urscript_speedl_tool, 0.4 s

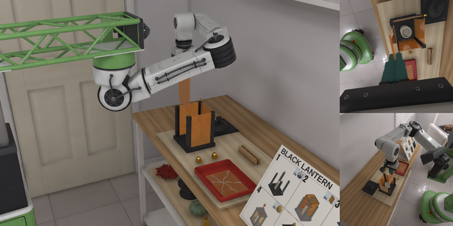R 56 580 1567, 2 100 1, 92 -2 40, 3. Base. Camera 949, 0 44 90, 100 1 0

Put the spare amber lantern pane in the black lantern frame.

speedl(in_tool([0.005, -0.006, 0.032, 0.03, -0.01, 0.00]), a=5)
rq_move(255)
set_base([0.000, 0.000, 0.000])
